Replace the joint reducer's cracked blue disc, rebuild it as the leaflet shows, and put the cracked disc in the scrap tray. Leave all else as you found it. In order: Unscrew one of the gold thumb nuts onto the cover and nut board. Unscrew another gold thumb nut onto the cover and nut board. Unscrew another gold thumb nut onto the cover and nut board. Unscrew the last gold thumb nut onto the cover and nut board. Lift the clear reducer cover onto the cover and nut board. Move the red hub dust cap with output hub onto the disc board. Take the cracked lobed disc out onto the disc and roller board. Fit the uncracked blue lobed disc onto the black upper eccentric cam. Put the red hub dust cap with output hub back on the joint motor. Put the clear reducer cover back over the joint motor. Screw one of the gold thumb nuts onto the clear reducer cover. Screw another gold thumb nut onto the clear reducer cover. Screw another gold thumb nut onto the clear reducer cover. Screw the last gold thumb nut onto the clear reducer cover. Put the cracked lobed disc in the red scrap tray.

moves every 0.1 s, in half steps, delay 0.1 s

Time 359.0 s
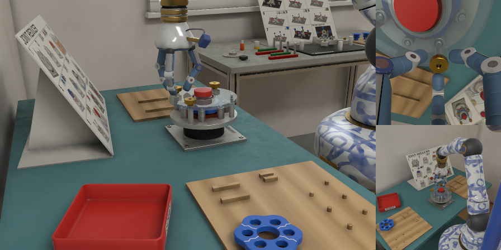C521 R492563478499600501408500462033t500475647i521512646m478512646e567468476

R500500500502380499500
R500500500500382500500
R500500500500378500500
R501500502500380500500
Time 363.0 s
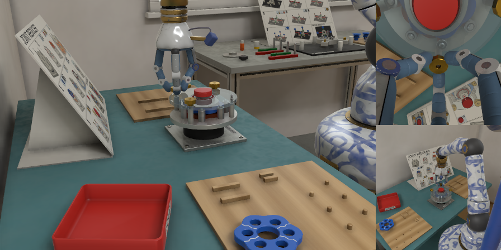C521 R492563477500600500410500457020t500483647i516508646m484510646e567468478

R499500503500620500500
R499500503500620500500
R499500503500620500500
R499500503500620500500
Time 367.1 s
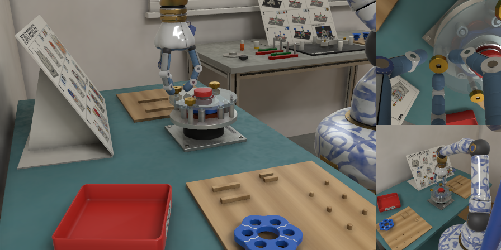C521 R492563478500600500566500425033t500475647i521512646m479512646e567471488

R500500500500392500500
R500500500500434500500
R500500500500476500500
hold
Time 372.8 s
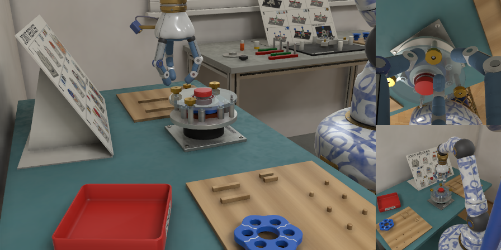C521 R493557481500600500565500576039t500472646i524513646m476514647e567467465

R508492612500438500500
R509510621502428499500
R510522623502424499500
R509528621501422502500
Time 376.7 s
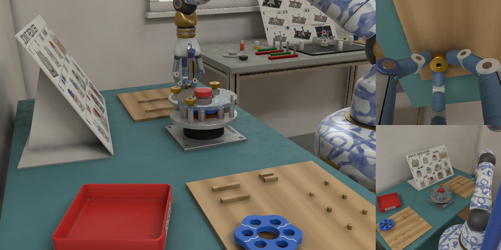C521 R498585565500600500406500534022t500481647i517510647m484510648e557496515

R501498497t500513494i483491491m516490490
R502492499t500510495i487493493m514491492
R500484500t500508496i489494494m511493494
R500476500
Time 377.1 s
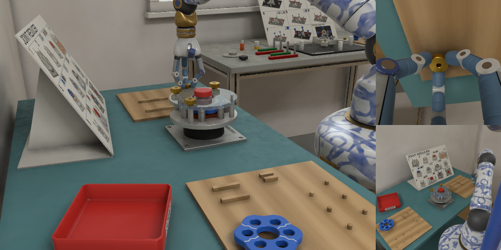C521 R498585565500600500406500534020t500482646i516509646m485509646e557495515

R500478500
R500486500
hold
hold
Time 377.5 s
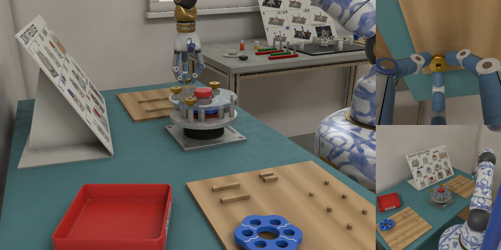C521 R498581565500600500406500534020t500482646i516509646m485509646e558494514

R500500500
hold
hold
R500500500
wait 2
R500500500
hold
R501498497500496500500
R504488483500480500500
R508476464500460500500
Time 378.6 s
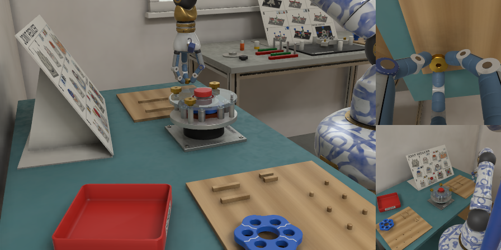C521 R498581565500600500406500533020t500482646i516509646m485509646e558494514

R516466434500430500500
R520458407502404499500t500510496i488493494m512492494
R525452393502390499500t500511495i486492493m514491492
R527452387499386498500t500512494i485492491m515490491
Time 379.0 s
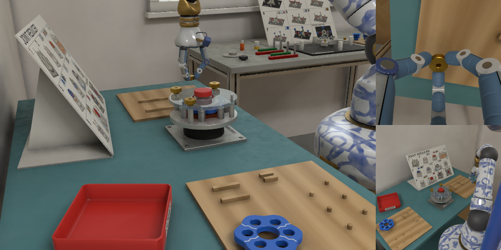C521 R501574552499600501401500484020t500482646i516509646m485509646e564483508

R529450383499382498500
R527450384499384498500i485492492
R528450382499382498500m516491491
R528454382499384498500
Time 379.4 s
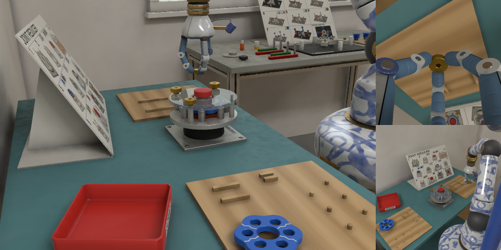C521 R507564527499600501447500415020t500482646i516509645m485508646e577469497

R529460383499386498500
R528464382499384498500
R528472377501384497500
R528482377501384497500
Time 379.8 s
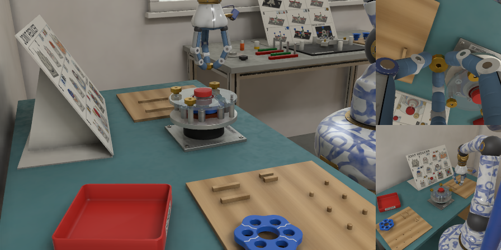C521 R514555502499600501530501405020t500482646i516509646m485509646e588461485

R529486376498384497500
R528490382498388497500
R522498409497416499500
R514506439497444499500
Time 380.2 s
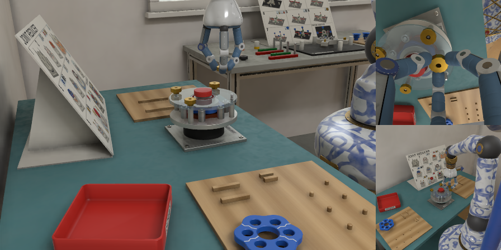C521 R520552477500600501591500459020t500482646i516509646m485509646e595458473

R509510457497460499500
R508510460499464498500e500500507
R508516464500470500500t500508497i490494496m511493495e496502524
R505526481498478501500t500509496i490494495m512493494e489504535
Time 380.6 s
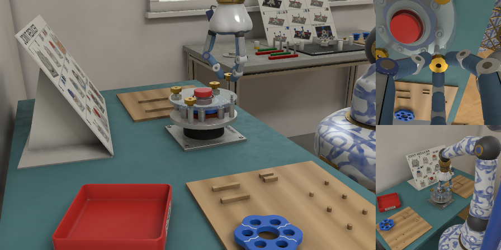C521 R523554466500600500600500493020t500482646i516509646m485509646e596457471

R501526490498488501500t500508497m511493494
R500514496
hold
Rt500509496
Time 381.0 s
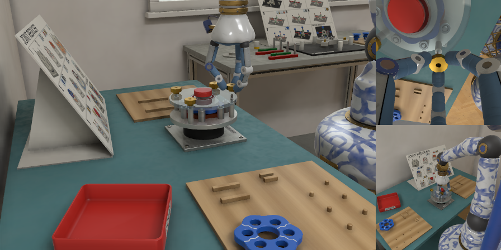C521 R523559463500600500600500504020t500482646i516509646m485509646e594458476

hold
R500502500
R502508499
R502514499
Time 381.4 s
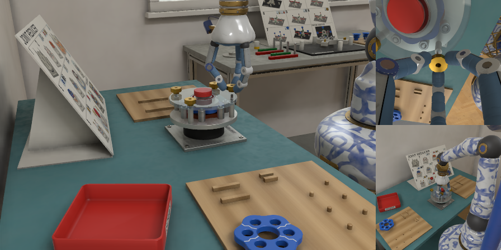C521 R523559463500600500600500504020t500482646i516509646m485508646e594458476

R500514500
R500512500
R500510500
R500508500
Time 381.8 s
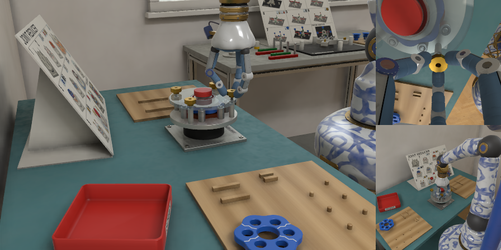C521 R524562462500600500600500504020t500481646i516509646m485508646e593459478

Rt500510496
Rt500511495i488494494m513492493
Rt500512494i486493493m515491492
Rt500513494i485492492
R501504502499522498500i486492493
R501504502499568498500t500512495
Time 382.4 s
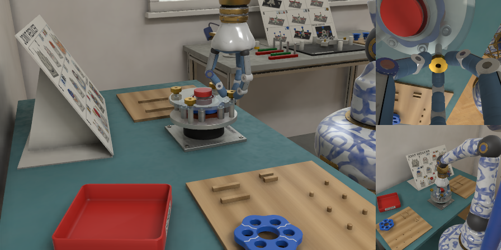C521 R523563462500600500600500504020t500482646i516509646m485508646e592459478

R501502502500604500500
R501502502500618500500
R501502502500622500500
R501502502499622498500i487494493m514491492
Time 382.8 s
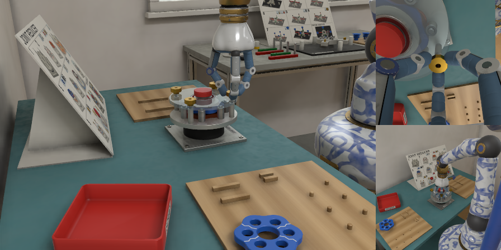C521 R523563462500600500582500442020t500482646i516508646m485509646e592458475

R501504502497622499500
R501504502498622501500
R500502500500622500500
R500502500499620498500
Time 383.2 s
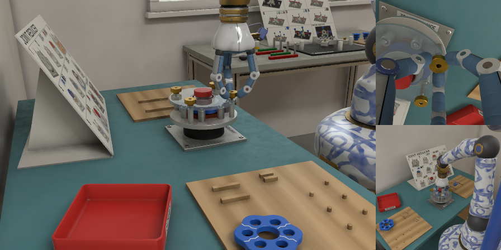C521 R523563463499600500505500400020t500483646i516509645m485509646e593458473

R501502502499620498500
R500502500499622498500
R500502500498622501500
R500502500498622501500
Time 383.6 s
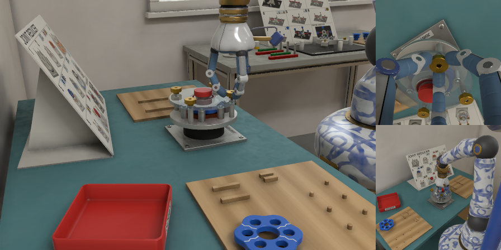C521 R523563463500600500425500433020t500483646i516509645m485509646e592458471

R500502500498624501500
R500504500497624499500
R500502500497622499500
R498502501499620498500e496502505
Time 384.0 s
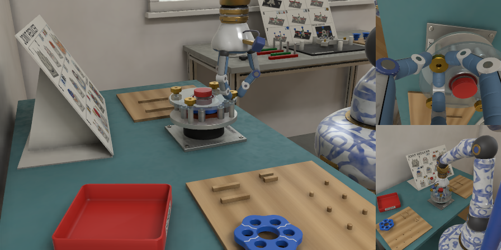C521 R523563463500600500402500517020t500483646i517509645m486509646e593458470

R497502499500622500500
R498502501500620500500
R498502501498620501500i486494494m512490493
R497502502498622501500
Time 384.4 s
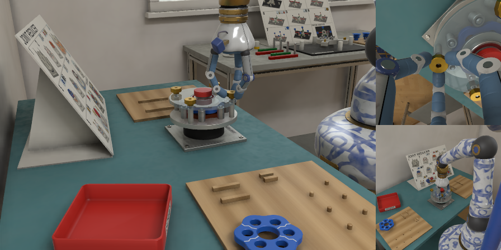C521 R524563463501600500451500587020t500482646i517508645m486509646e592458470

R497502502500622500500
R497504502500622500500
R498502501500600500500
R498502501500552500500i488494494m515492492
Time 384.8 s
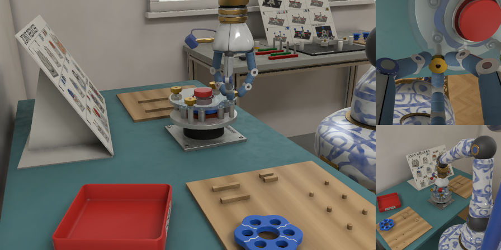C521 R523563463501600500538500592020t500482646i515509645m484508646e592458469

hold
hold
Rt500510495i490495495m512493494
R498502501501498502500t500504498i496498498m505497498
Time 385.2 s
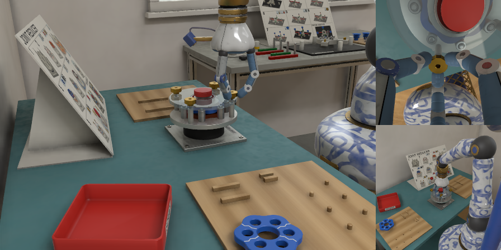C521 R523563463501600500558500581020t500482646i515509645m484508646e592458469

R498502501501496502500t500499500i501500500m499500500
R498502501500488500500t500499500i501501500m499500500
R498502501500450500500t500498500i502501500m499501500
R498502501500408500500t500498500i502501500m499501500
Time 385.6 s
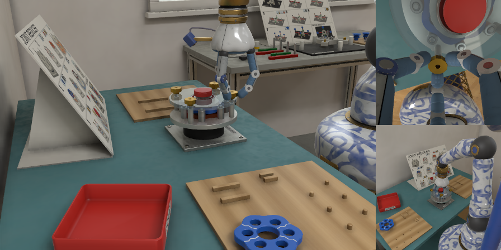C521 R523563463500600500551500586024t500480646i516510646m482509647e592458469

R501500502500386500500t500496500i504502500m498503499
R501500502500380500500i502501500
R500500500500380500500m497502500e499500510
R500500500503378501500t500499500i501501500
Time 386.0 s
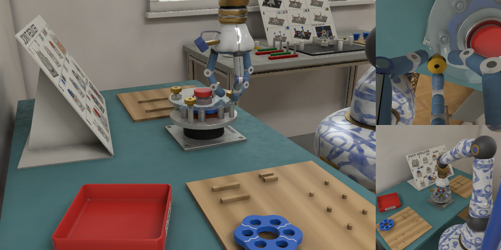C521 R523563463500600500470500595030t500476646i519512646m480511646e592458469

R498500501503378501500i502501500
R500500500500380500500t500499500i502501501
R500500500499380498500m500501500
R502498499502378499500
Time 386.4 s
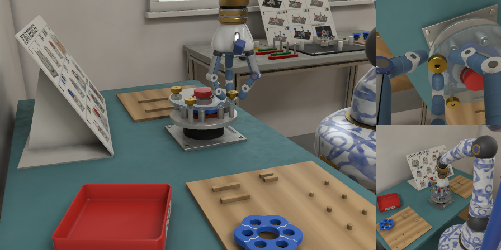C521 R523563463500600500407500536033t500475646i521512646m478512646e592458471

R500498500503380501500
R500500500500378500500
R500500500500380500500e498502513
R500500500502382499500
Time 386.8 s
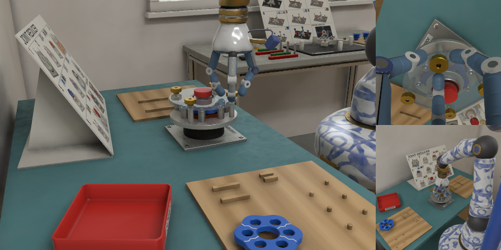C521 R523563463500600500414500449034t500475646i521513647m479513646e592458471

R501500502502382499500
R500500500500380500500
R500498500500380500500
R500498500501378502500
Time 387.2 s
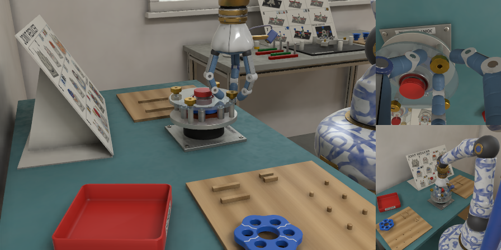C521 R523563463500600500486500401034t500475646i521513647m479513646e592458473

R500500500501380502500
R502500499502378499500
R500500500502380499500e496502517
R500500500500380500500
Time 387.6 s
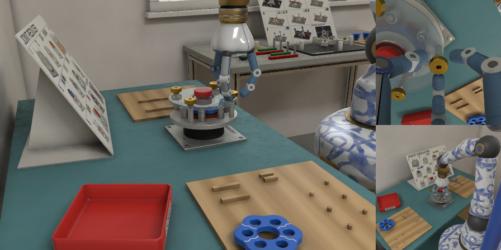C521 R523563463500600500569500427034t500475646i521513647m479513646e592458475

R501500502501382502500
R500500500501390502500e498504520
R500500500500432500500
R498498501500476500500
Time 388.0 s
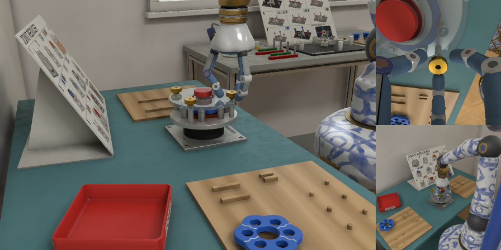C521 R523563463500600500600500500034t500475646i521513647m479513646e592459478

R500498500
hold
Rt500502500i498498500m502499500
Rt500504500i496497500m504498500
Rt500504500i496497500
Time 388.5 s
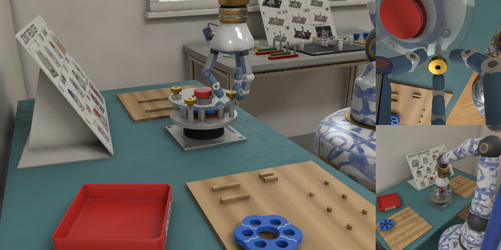C521 R523563463500600500600500504033t500475646i521512647m479512646e592459479

Rt500504500i495498500m504497500
Rt500504500i495498500m500499500
R500500500t500504500i495498500
Rt500501500i499499499m502499499
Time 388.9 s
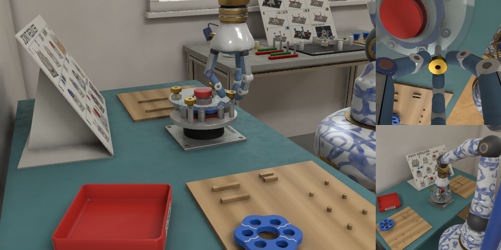C521 R523563463500600500600500504024t500480646i516510647m482511647e592459479

Rt500504498i494496497m508496497
Rt500507496i490494494m512493494
Rt500508496i489494494m512493494
R500500500500508500500
R500500500500548500500m511494495
R500500500500594500500
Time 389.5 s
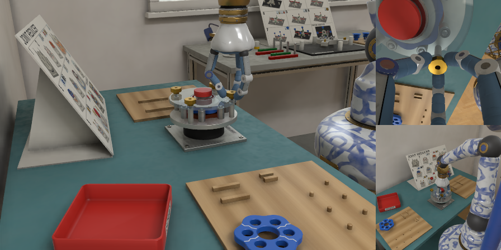C521 R523563463500600500600500498021t500482646i515509646m483510646e592459479

R500500500498616501500t500508496i488494494m512492494
R500500500498620501500t500509496i486494493m513491494
R500498500499620498500t500510496i485493492m513490493
R498500501499620498500
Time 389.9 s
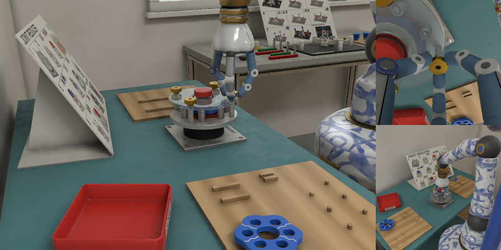C521 R524563463500600500565500424020t500482646i515508646m484511646e592458475

R498500501500622500500
R498500501500622500500
R498500501498620501500
R498500501498620501500
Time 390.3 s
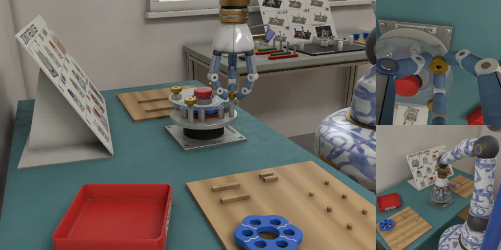C521 R523563463500600500480500402020t500483646i516508646m484511646e592458473

R498500501500618500500
R498500501499620498500i483494491m512489493
R498500501497620499500
R499500503498622501500
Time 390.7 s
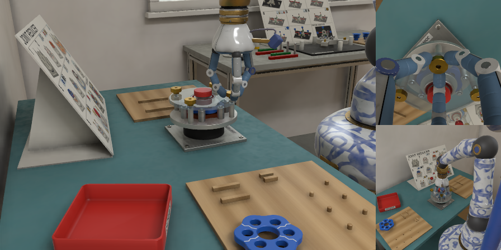C521 R523563463500600500411500454020t500482646i516508646m485510646e593458471

R499500503500620500500
R499500503500620500500
R499500503500622500500
R501500502500620500500
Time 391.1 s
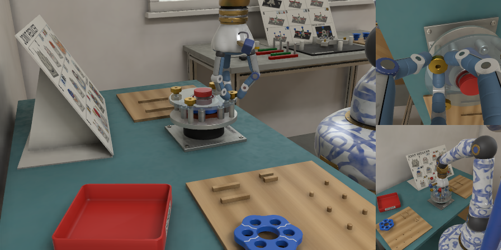C521 R523563462500600500409500541020t500482646i515508646m484510646e592458470

R501500502498620501500e500500504
R501500502498620501500
R501500502497620499500
R501500502499622498500
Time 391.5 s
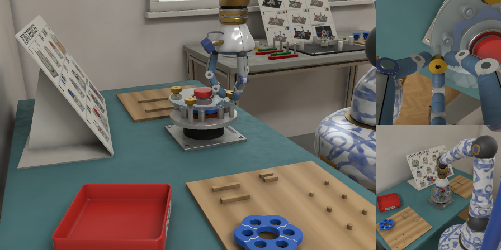C521 R523563463500600500475500597020t500482646i515508646m484510646e592458470

R501500502500620500500
R503500501500612500500
R503500501500572500500t500511494i484495492m512490493
hold
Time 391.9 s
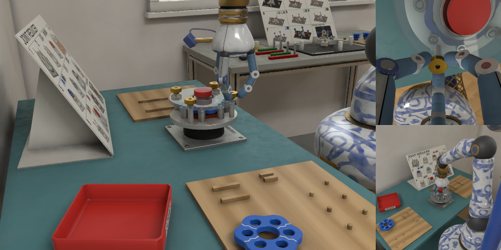C521 R523563463500600500554500584020t500482646i515508646m484509646e592458469

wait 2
Rt500508496i488496495m509493495
Rt500503499i496499499m503498499
R502498499500496500500t500499500i501500500m499500500
R502498499500486500500t500499500i501501500m499501500
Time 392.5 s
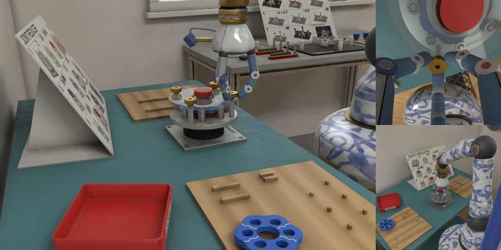C521 R523563463500600500558500581022t500481646i516508646m483509646e592458469

R500500500500448500500t500498500i501501500m498501500
R500500500500406500500t500498500i501501500m498501500
R500500500500386500500t500497500i502501499m497501500
R500500500500382500500t500499500m498501500
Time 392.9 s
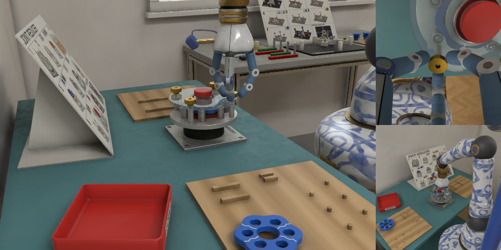C521 R523563463500600500513500599027t500478646i518510647m481510646e592458469

R500500500501380502500
R500500500503378501500i502501500m499501500
R500500500502380499500t500499500i502502501
R498500501502380499500t500498500m499501500e499502510
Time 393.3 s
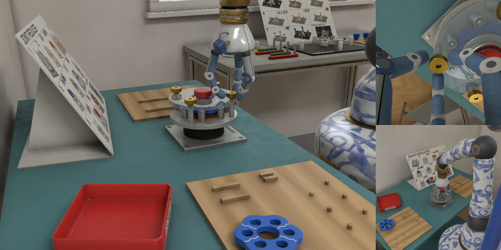C521 R523563463500600501431499572030t500477646i520511646m479511646e593458470

R501500502500380500500
R501498502500380500500i501500500
R499498498500380500500i501500500
R500500500502380499500
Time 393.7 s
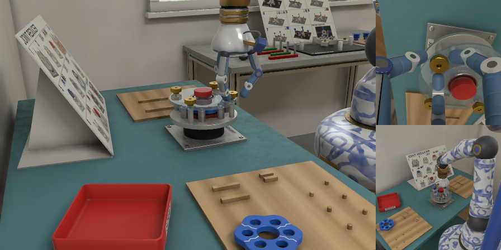C521 R523563463500600500400500492033t500475646i521512646m479512646e593458471

R500500500502380499500
R500500500500380500500
R500500500500378500500e499500510
R500500500501380502500
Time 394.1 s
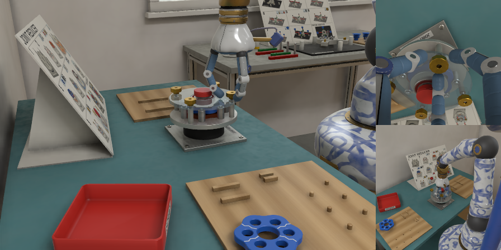C521 R523563463500600500445500417033t500475646i521512647m479512646e592458472

R498500501501380502500
R500500500503378501500
R501500502502380499500
R500498500502382499500e498502515
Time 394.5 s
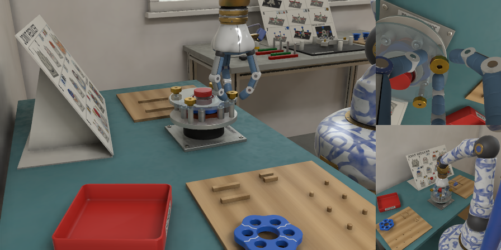C521 R523563463500600500530500405033t500475646i521512647m479512646e592458473

R500498500500380500500
R500500500500380500500
R500500500501380502500
R498500501501392502500e498502520
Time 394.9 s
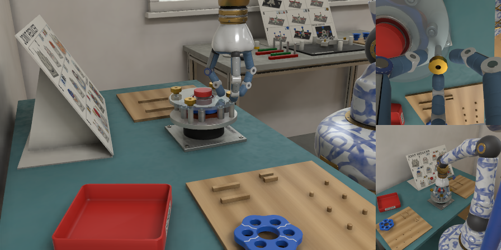C521 R523563463500600500593500464033t500475646i521512647m479512646e592459476

R500500500500434500500
R500500500500476500500
hold
R500500500500500500500
